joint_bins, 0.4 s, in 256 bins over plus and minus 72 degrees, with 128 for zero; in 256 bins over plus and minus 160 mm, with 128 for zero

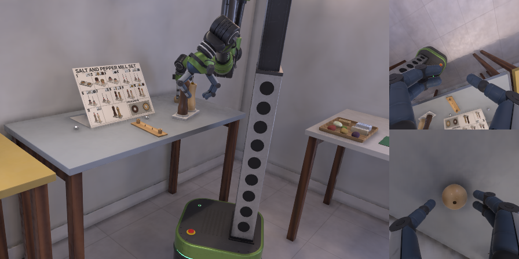R joints 27 -4 83 -34 -53 -122, 404 -442 49, -1 0 -100, -33 94 0, 71, tips 0 -45 145, 12 44 147, -12 43 147. L joints 94 -7 131 36 -102 130, 119 552 313, 0 0 -100, 87 50 0, 42, tips 0 30 129, 12 -29 131, -12 -29 131. Torso joints 812. Base. Camera -55 1635 605, 15 -93 -35, -98 -19 9

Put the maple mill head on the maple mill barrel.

128 129 122 126 132 131 144 128 128 128 128 128 128 128 128 128 128 128 128 128 128 128 84 128 128 128 128 128 128 128 128 128 128 128 128 128
